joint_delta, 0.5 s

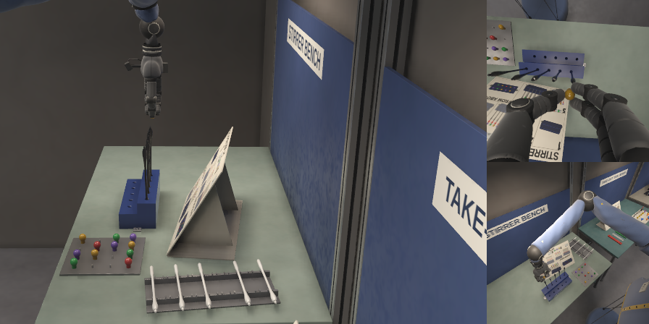R joints 107 7 -113 94 -69 16 104, 743 113 319, -1 -1 -100, 29 96 -1, 9, tips 0 -16 176, 15 15 178, -15 14 178. Torso joints 912. Base. Camera 268 -1818 866, 36 87 -34, 93 -37 3

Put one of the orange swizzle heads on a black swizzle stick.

R489482493477510492497491t500503499i500498499m500498499 B500500500
